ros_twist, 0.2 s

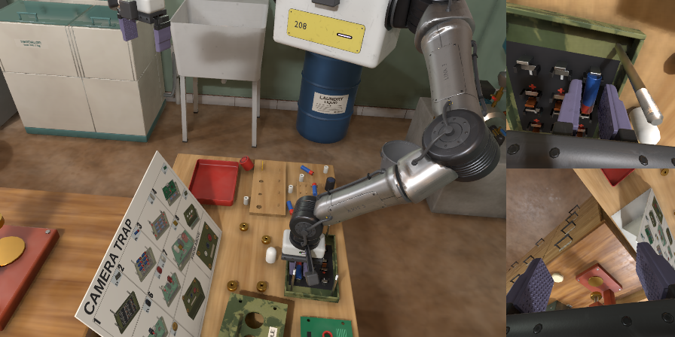R 409 -299 471, 0 0 -100, 0 100 0, 94. L 448 178 29, 0 0 -100, 45 -90 0, 22. Base. Camera 1013 372 803, -67 -40 -63, -55 84 4

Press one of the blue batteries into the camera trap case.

right_twist: {linear: {x: 0.000, y: 0.000, z: 0.000}, angular: {x: 0.00, y: 0.00, z: 0.00}}
right_gripper: {position: 0.094}
left_twist: {linear: {x: 0.000, y: 0.000, z: 0.000}, angular: {x: 0.00, y: 0.00, z: 0.00}}
left_gripper: {position: 0.028}
cmd_vel: {linear: {x: 0.000, y: 0.000}, angular: {z: 0.00}}
